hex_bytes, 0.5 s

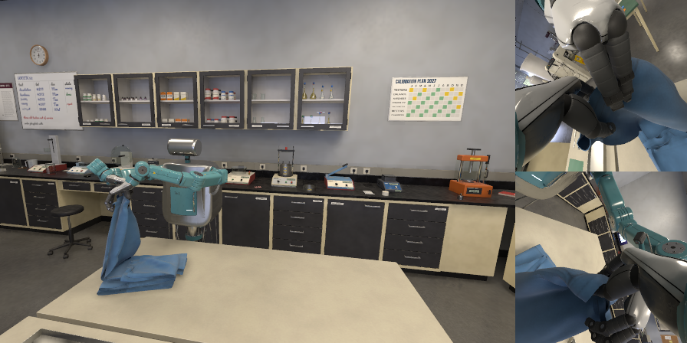R -660 363 1172, 28 88 -38, 95 -20 25, 1, tips 15 36 125, 22 52 126, 5 53 127. L -663 392 1113, 0 99 -13, 96 4 26, 37, tips 15 -20 124, 21 -70 125, 4 -75 125. Base. Camera 778, 0 18 98, 100 -1 0

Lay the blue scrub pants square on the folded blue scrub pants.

800800800800800800FFF8008008008008008008008008007FF81A7E5800800800C518017BE80180085F801801861800800800800
